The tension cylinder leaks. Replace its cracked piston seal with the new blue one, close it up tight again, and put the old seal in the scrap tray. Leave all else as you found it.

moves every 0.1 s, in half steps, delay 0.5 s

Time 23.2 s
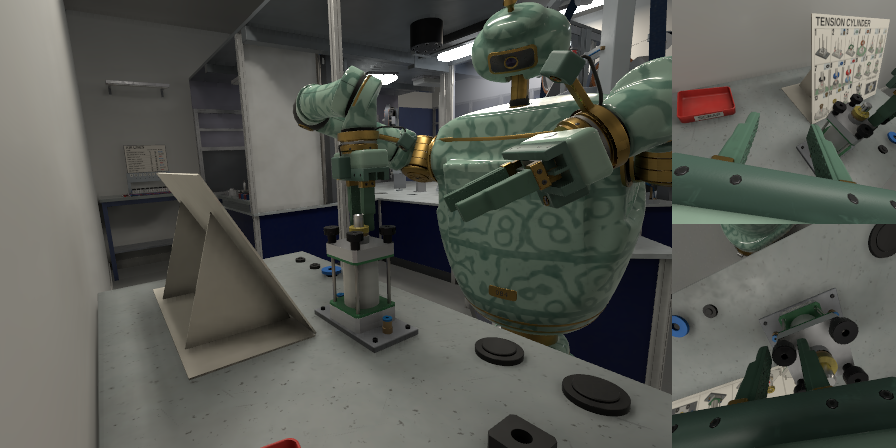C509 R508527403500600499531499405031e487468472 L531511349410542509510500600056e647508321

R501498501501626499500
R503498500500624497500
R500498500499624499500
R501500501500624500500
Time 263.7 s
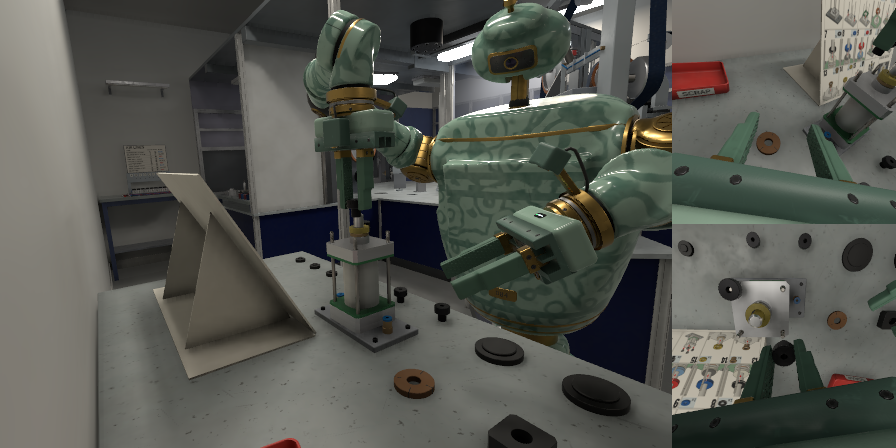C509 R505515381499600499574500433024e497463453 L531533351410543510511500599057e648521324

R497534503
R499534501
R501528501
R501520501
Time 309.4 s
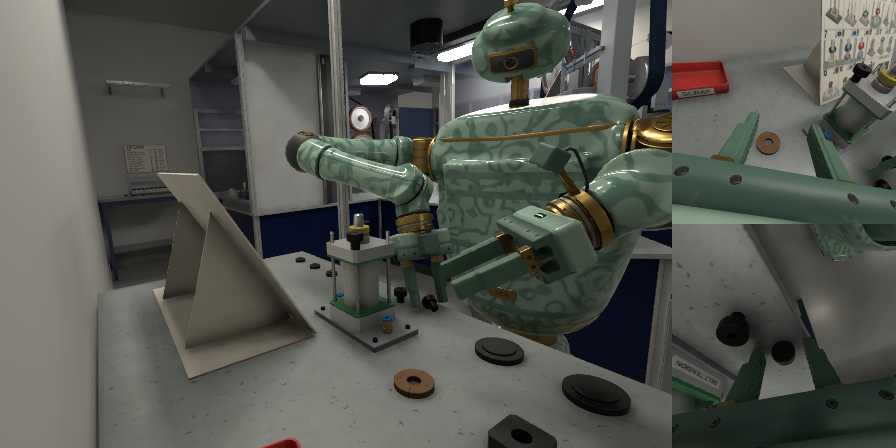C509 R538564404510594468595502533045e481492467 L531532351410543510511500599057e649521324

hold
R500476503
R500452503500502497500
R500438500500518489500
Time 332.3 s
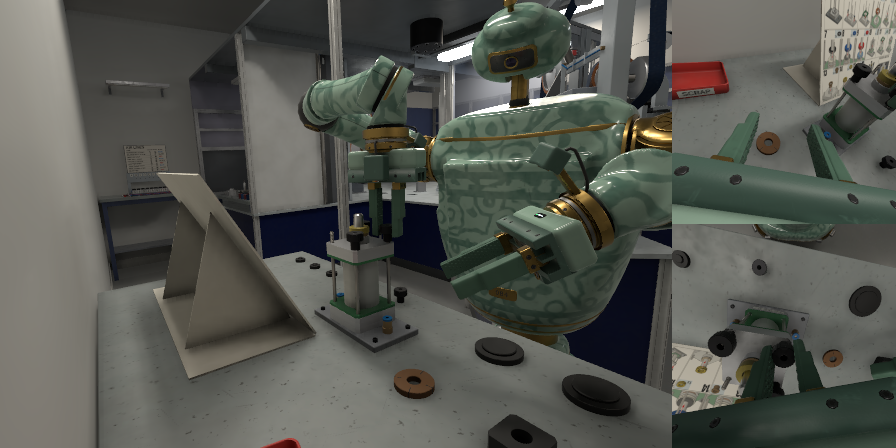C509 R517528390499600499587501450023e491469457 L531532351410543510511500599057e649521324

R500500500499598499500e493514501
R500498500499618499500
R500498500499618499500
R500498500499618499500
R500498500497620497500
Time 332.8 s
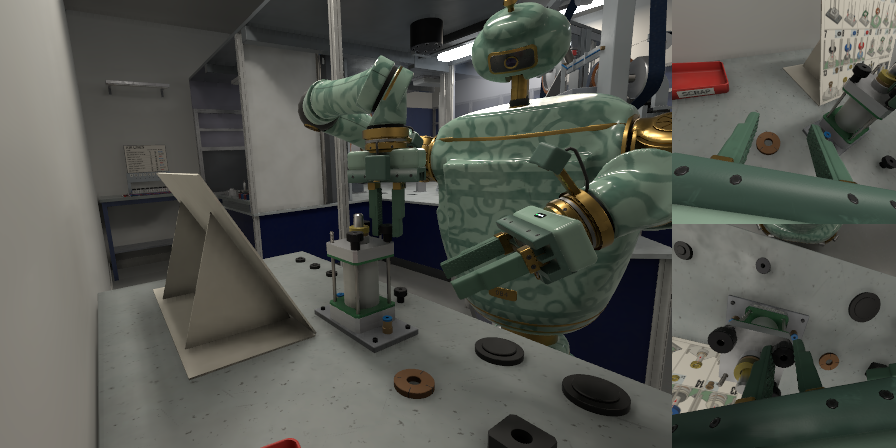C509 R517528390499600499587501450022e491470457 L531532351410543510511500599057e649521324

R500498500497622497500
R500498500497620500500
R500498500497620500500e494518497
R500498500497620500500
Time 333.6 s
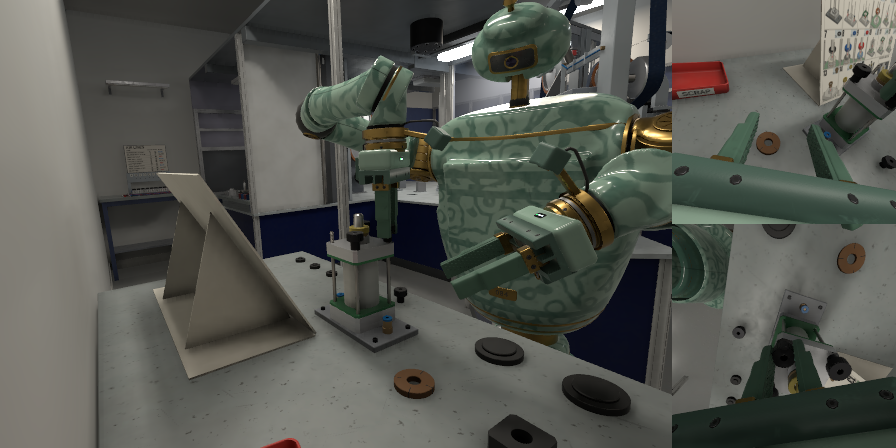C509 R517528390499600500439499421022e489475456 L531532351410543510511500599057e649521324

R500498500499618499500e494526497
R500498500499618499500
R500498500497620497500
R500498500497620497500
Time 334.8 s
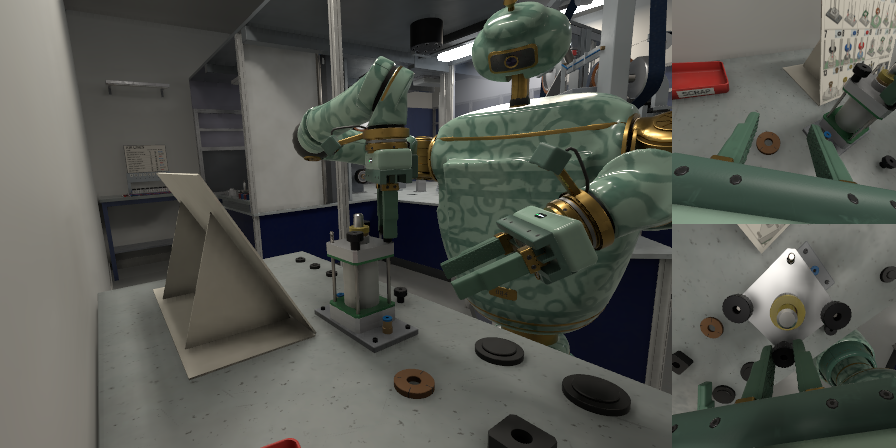C509 R518528390498600500511501599022e487487453 L531532351410543510511500599057e649521324

R499498501499574499500
R500498500499530499510
R500498500499504499509
R501500501500490500500
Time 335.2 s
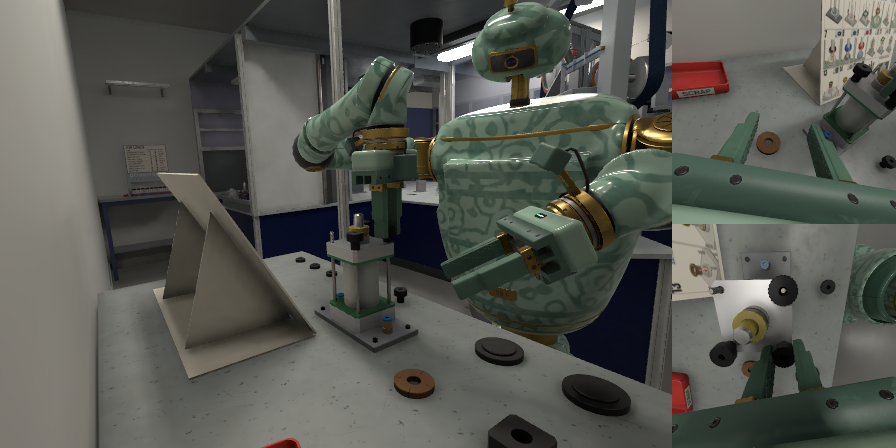C509 R518528390498600500576501565022e487492452 L531533350410543510511500599057e649521324

R501500501499448501500
R501498501499404501500
R501498501501380501500
R501498501501376501500
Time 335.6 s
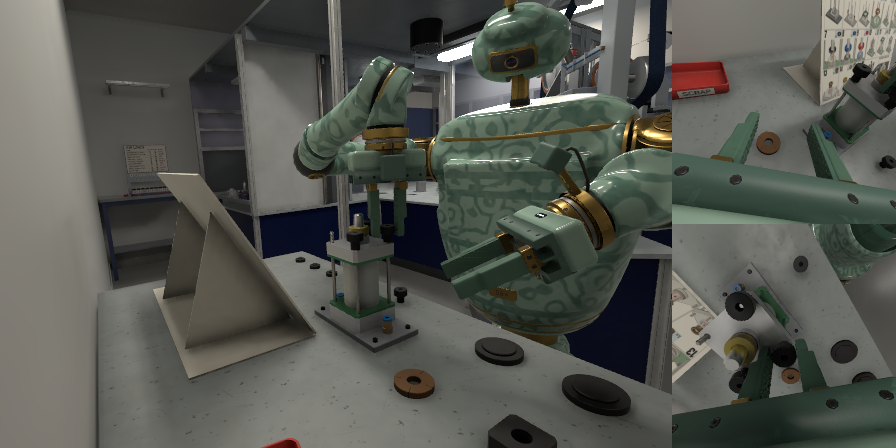C509 R517528390499600499599501516032e487495451 L531532351410543510511500599057e649521324

R501500501500376503500e501476504
R501500501499376501500
R501498501500376500500
R500498500501378501500
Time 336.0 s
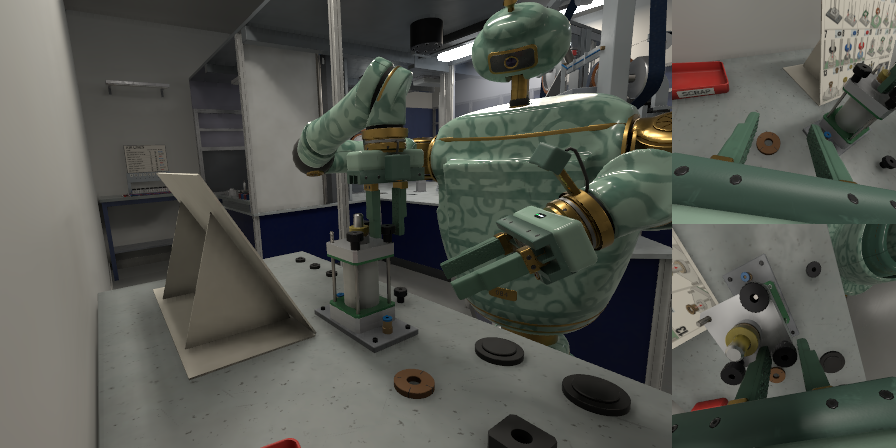C509 R517528390499600499581502558031e487491452 L530533351410543510511500599057e649521324

R500498500500376503500
R501498501499376501500
R501498501499376501500
R500500500500378503500
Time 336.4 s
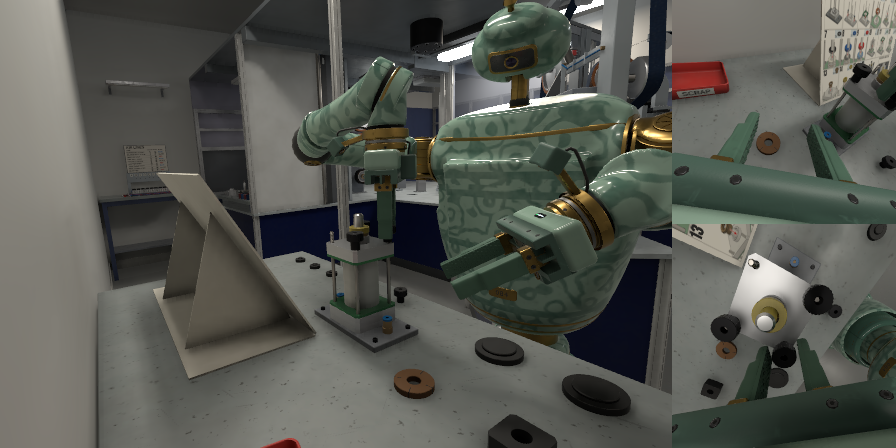C509 R518528390499600499505501600031e487486454 L531532351410543510511500599057e649521324

R500498500501378501500
R501498501501376501500e501490504
R501498501500374500500
R500500500500376500500
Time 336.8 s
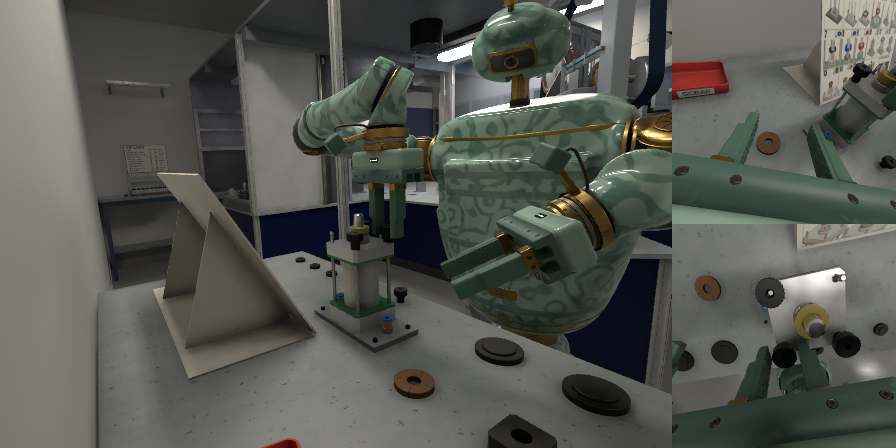C509 R518528390499600499433500574031e488482455 L531533351410543510511500599057e649521324

R500500500500376503500
R501498501500374503500
R501498501501376501500
R500498500501376501500
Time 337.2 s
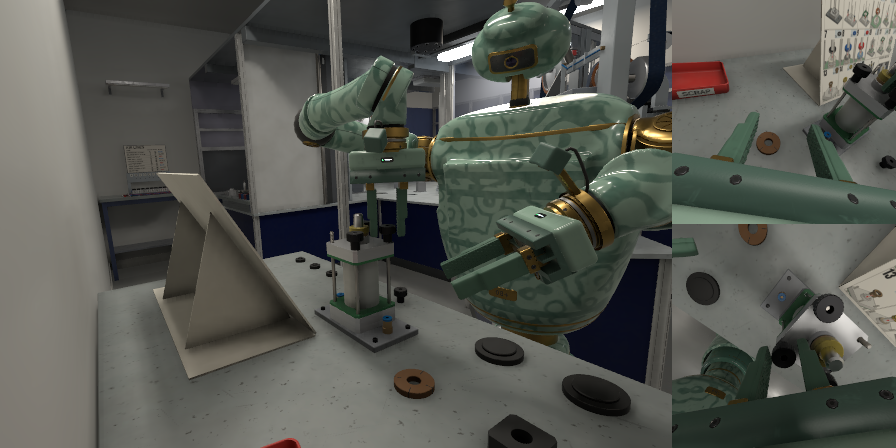C509 R518528390499600499402499482031e489478455 L531532350410543510511500599057e649521324

R500500500501374501500
R501498501500376500500
R501498501500374500500
R501498501501380501500
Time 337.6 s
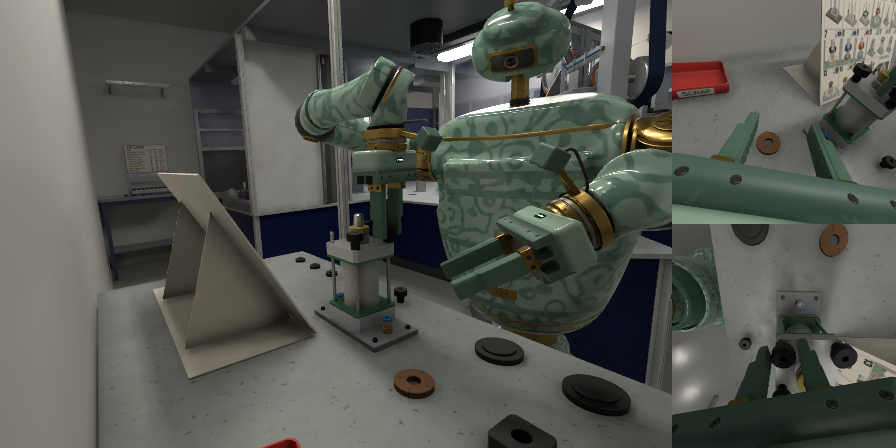C509 R518528390498600499452498412031e490474456 L531533351410543510511500599057e649521324

R500500500500402503500
R501500501500426500469
R500500503500458500500
R501498501
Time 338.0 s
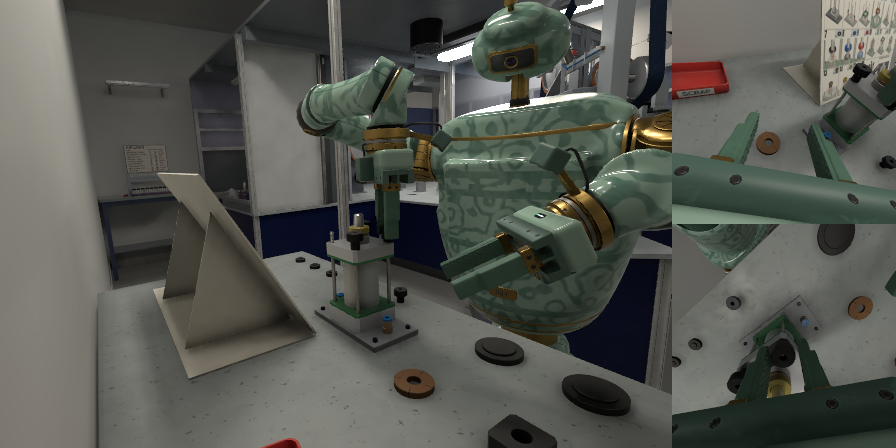C509 R518528390499600499539499408031e490471457 L531532351410543510511500599057e649521324

hold
hold
hold
hold
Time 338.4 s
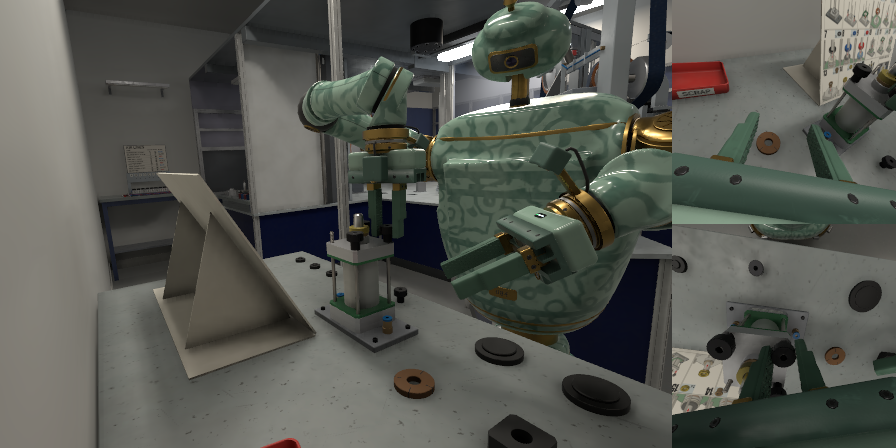C509 R517528390499600499587500451022e491470457 L531533351410543510511500599057e649521324

hold
R501496501
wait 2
R503496503500548500500
R503496503500596500500
R503496503499618499500
R503496503499620499500
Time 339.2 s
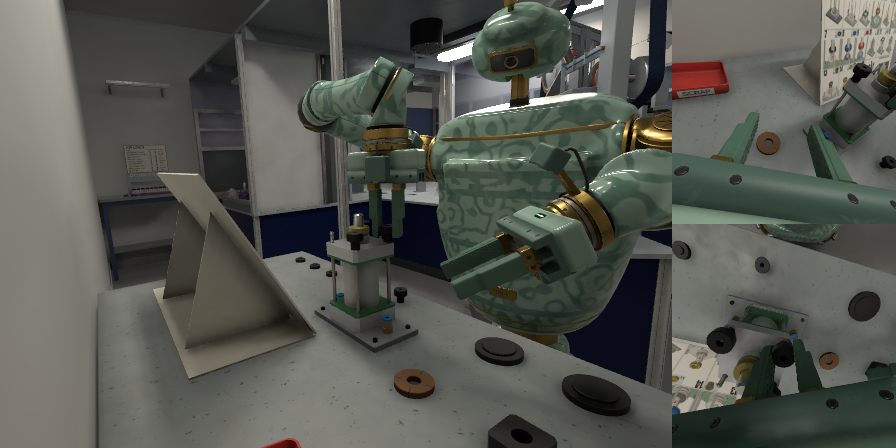C509 R517528390499600499588500452022e491470457 L530533350410543510511500599057e649521324

R503496503499620499500e492518500
R501496501497620497500
R503496500497620497500
R503496500497618497500
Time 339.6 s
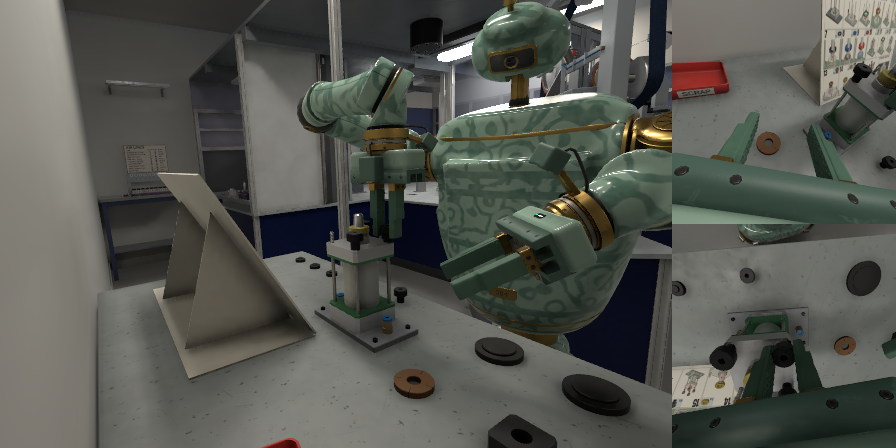C509 R517528390498600499551500414022e491470457 L530533350410543510511500599057e649521324

R503496500497620497500
R503496500497620497500
R503496500497618500500
R501496501499620499500
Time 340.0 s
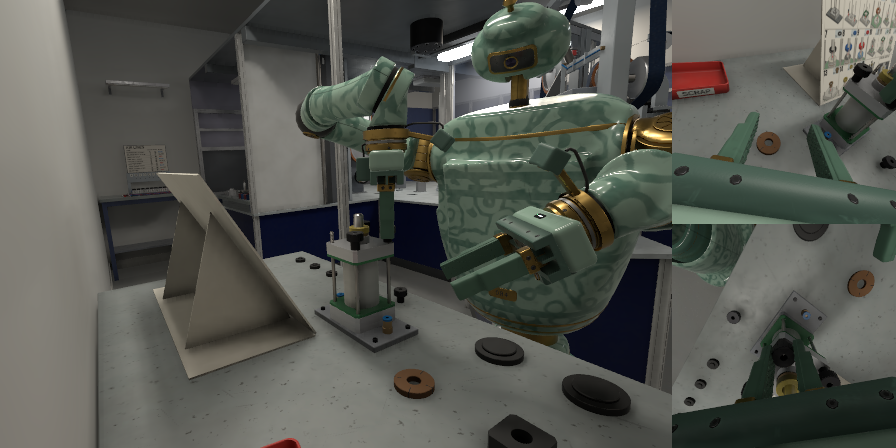C509 R517528390498600500467499405022e490474456 L530532351410543510511500599057e649521324

R500496500499618499500
R500496500499620499500
R500496500499622499500
R500496500499620499500e494524497
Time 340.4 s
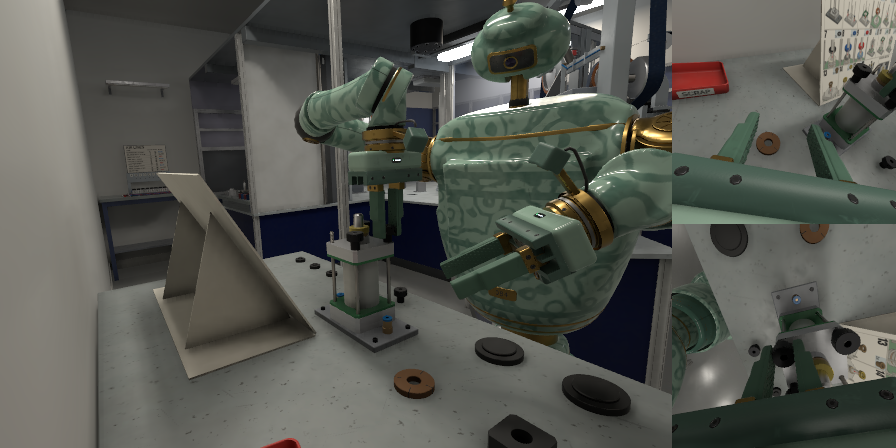C509 R517528390499600500407499464022e489477456 L530532351410543510511500599057e649521324

R500496500499618499500
R500496500499620499500
R500496500497622500500
R500496500497622500500
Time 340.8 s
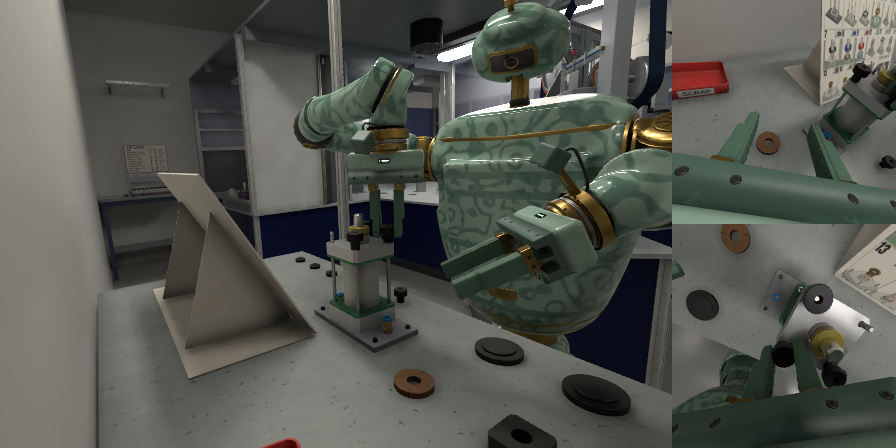C509 R518528390499600500412499547022e488480455 L531532351410543510511500599057e649521324

R499496501497620497500
R499496501497620497500e497532494
R499496501499620499500
R499496501499620499500
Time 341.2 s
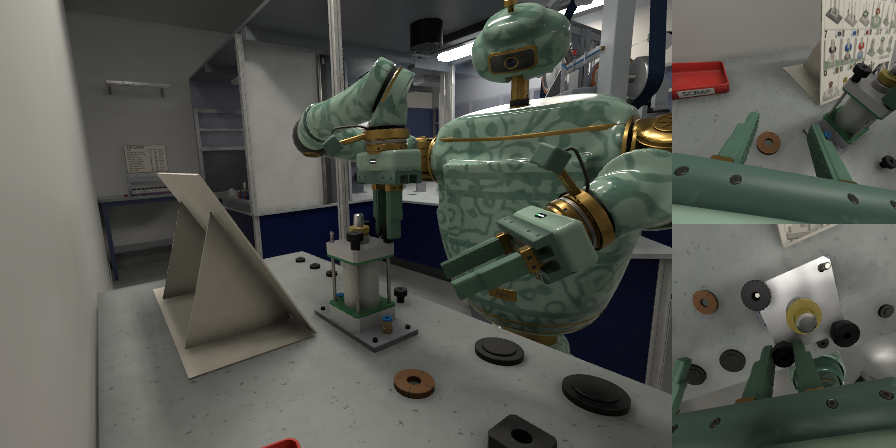C509 R518528390498600500477500597022e487485454 L531532350410543510511500599057e649521324

R500496503499620499500
R500496503499610499500
R500496503499572499500
R500496503499530499510
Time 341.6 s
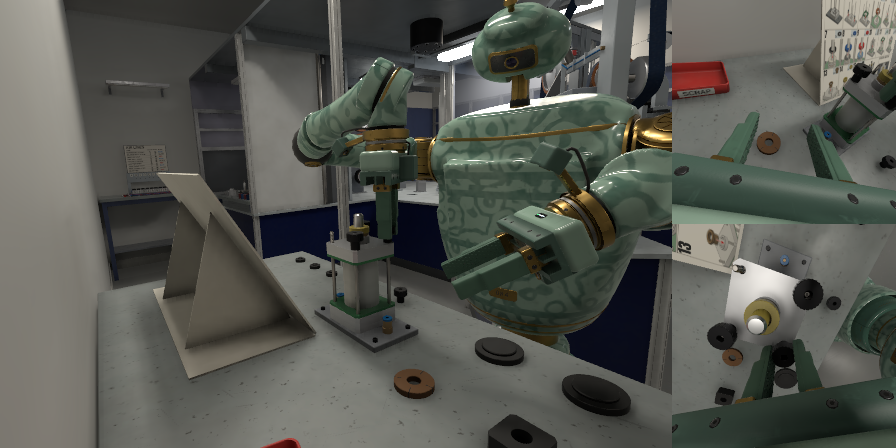C509 R518528390499600500560501580022e487490452 L531532350410543510511500599057e649521324

R500496503499504499509
hold
hold
R501500501500492500500
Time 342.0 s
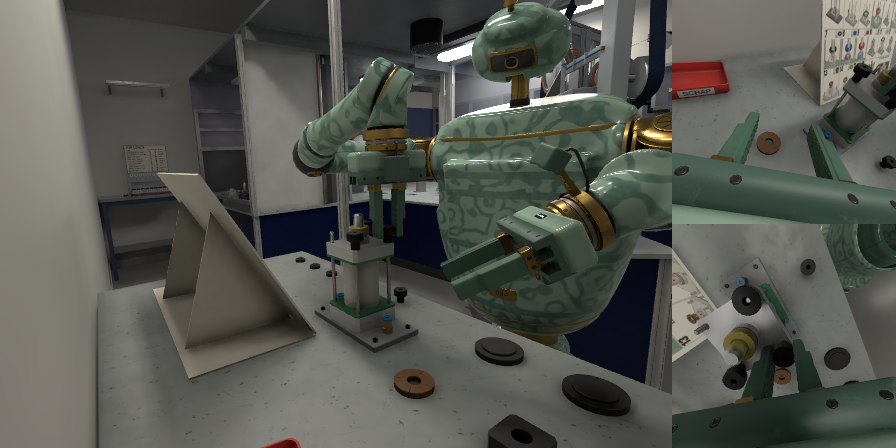C509 R518528390499600499598502520022e487495451 L531533350410543510511500599057e649521324

R501500501500450503500
R501498501500406503500
R501498501501382501500
R500498500501376501500
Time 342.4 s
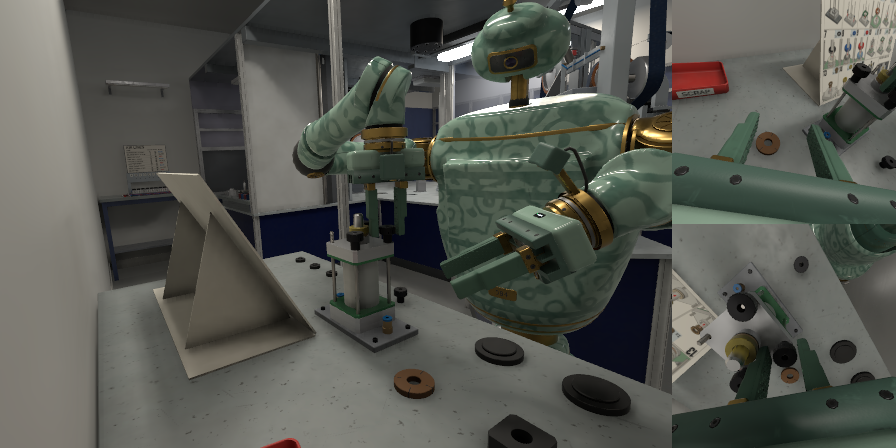C509 R517528390499600499598501518031e487495452 L530533351410543510511500599057e648521324

R500498500499376501500
R501498501499376501500e501480504
R501498501501378501500
R501500501501376501500
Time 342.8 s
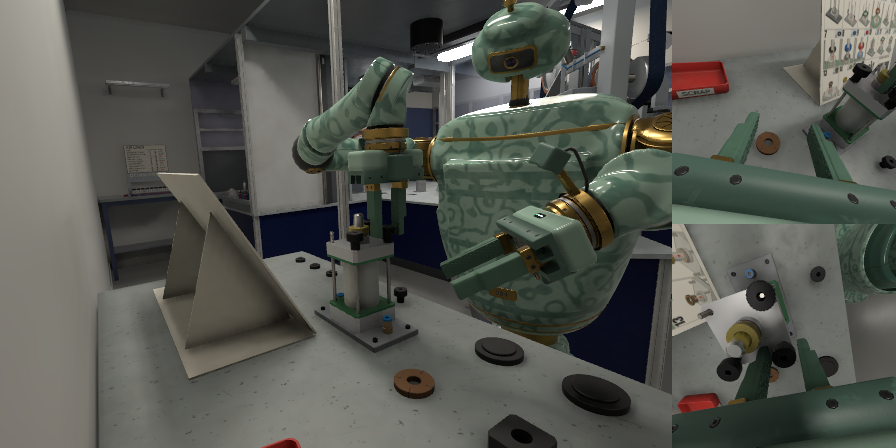C509 R518528390499600499581502558031e487492452 L531533351410543510511500599057e649521324

R501498501499378501500
R501498501499376501500
R500498500500378503500
R500500500500376503500
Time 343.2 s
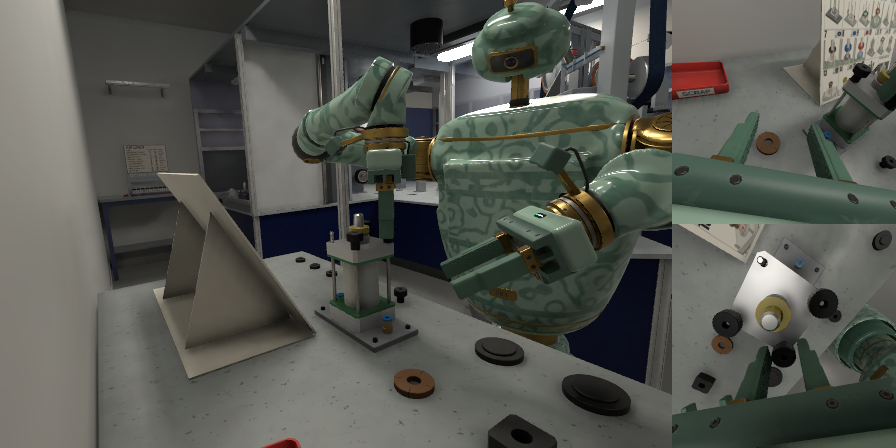C509 R517528390499600499494501600031e487486454 L531532351410543510511500599057e649521324

R500498500501378501500
R501498501501378501500
R501498501500376500500
R501498501500378500500
